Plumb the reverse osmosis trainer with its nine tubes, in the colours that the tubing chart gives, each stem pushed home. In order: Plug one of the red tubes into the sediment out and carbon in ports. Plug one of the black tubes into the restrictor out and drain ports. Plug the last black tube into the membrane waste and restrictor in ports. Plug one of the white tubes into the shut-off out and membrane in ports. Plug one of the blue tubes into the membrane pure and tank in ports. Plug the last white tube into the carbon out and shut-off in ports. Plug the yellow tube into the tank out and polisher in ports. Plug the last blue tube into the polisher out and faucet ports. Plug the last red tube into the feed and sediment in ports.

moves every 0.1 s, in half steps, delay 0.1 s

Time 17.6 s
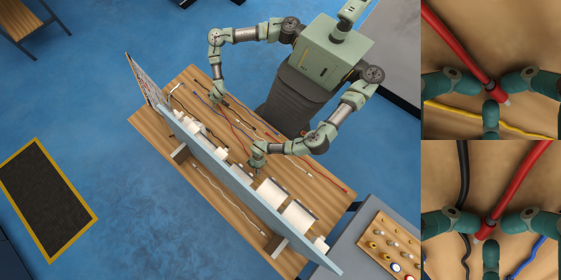C571 R494826435484596524409495460023t500480633i516509632m483510633e502724475 L559826315508595471586507550023t500520633i516491631m483490633e612728326

Li502499503
Li503499503
Ri502502502
Li503499503
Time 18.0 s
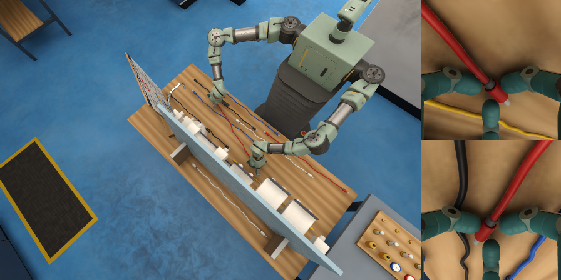C571 R494826435484596524409495460022t500480633i516509631m483510633e502724475 L559826315508595471586508550023t500520633i516491632m483490633e612728326

Rt500505500i498499502m504498500 Lt500495500i499501502m504502500
Ri497499501m504497500 Li497502501
Rt500505500i497498501m502499500 Lt500495500i497502501m504503500
Rt500499500i496498501m500500499 Lt500500499i501500500m501501499
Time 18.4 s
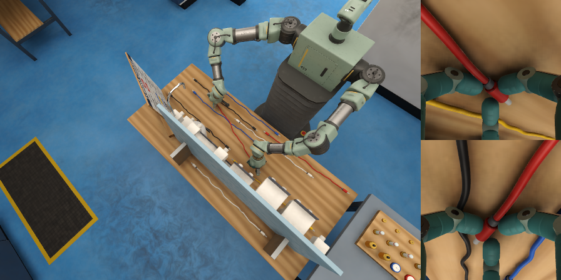C571 R494826435484596524409495460018t500483633i514508632m484510634e502724475 L559826315508595471586508550017t500516633i514491632m486491633e612728326

Rt500503498i497498498m505496496 Lt500494496i494504496m507505495
Rt500508494i491494493m513492491 Lt500489492i488508491m513509489
Rt500513491i486491487m517489487 Lt500486491i484510488m517511486
Rt500514491i485491487m516490487 Li487509490
